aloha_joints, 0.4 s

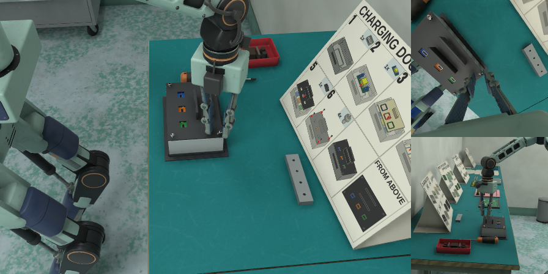R joints 56 55 61 102 -57 60 -39, 512 -123 82, 0 -1 -100, 92 -40 0, 25. Torso joints 355. Base. Camera 435 -707 687, 6 67 -74, 100 -8 0
[0.982, 0.956, 1.063, 1.787, -0.990, 1.039, -0.683, 0.18, 0.355, 0.000, 0.000, 0.000]

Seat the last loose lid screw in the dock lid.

[0.980, 0.959, 1.058, 1.787, -0.994, 1.035, -0.682, 0.18, 0.355, 0.000, 0.000, 0.000]
